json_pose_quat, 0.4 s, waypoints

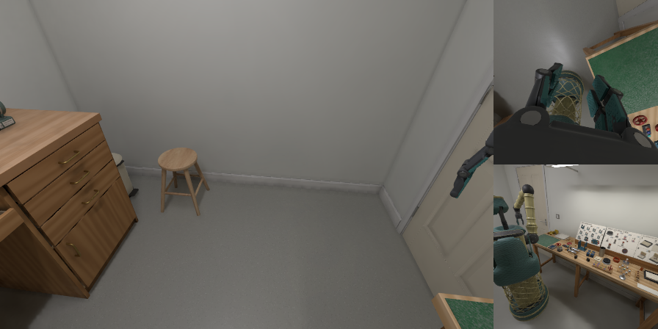R 599 -153 292, 0 0 -100, -30 -95 0, 56. Base. Head 32 35. Camera 125 46 568, 69 43 -58, 52 -85 0
{"arm": {"position": [0.599, -0.153, 0.292], "rotation": [0.001, 0.989, -0.150, 0.000], "gripper": 0.056}, "base": [0.000, 0.000, 0.000], "head": [0.551, 0.618]}

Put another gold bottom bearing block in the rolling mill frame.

{"arm": {"position": [0.598, -0.153, 0.292]}, "base": [0.022, -0.003, -0.247]}
